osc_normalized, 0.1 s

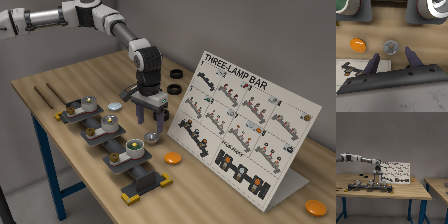R 575 -482 69, -1 0 -100, -25 97 0, 70. Base. Camera 73 -1262 711, 50 68 -54, 80 -59 -1

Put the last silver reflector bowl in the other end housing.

[0.002, -0.002, -0.033, 0.000, 0.000, 0.000, -0.27, 0.000, 0.000, 0.000]
